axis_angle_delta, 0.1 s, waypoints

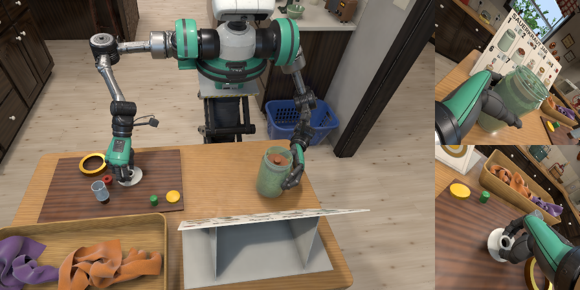R 494 -437 35, 1 0 -100, 97 -26 1, 31, tips 15 22 125, 24 67 126, 6 68 126, -10 40 66, -22 39 59. L 584 50 90, 28 -94 -20, -96 -29 -1, 96, tips 15 12 123, 21 -103 125, 4 -98 125, -12 -98 122, -28 -94 107. Base. Camera 1069 -250 760, -67 14 -73, 15 99 5

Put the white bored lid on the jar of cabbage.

right position: 0.0 0.0 0.0; gripper: 1.4; thumb: 0.2 1.4 -0.3; index: -0.1 -0.4 -0.2; middle: 0.0 -0.6 -0.2; ring: 0.0 0.0 -0.2; little: 0.1 0.0 -0.2
left position: -0.1 -0.1 0.0; rotation: 0.80 0.53 0.29 0.3; gripper: 8.2; thumb: 0.0 -1.8 0.4; index: 0.0 0.8 0.3; middle: 0.1 0.8 -0.1; ring: 0.0 0.1 0.0; little: 0.0 0.0 0.0
base: 0.0 0.0 0.0
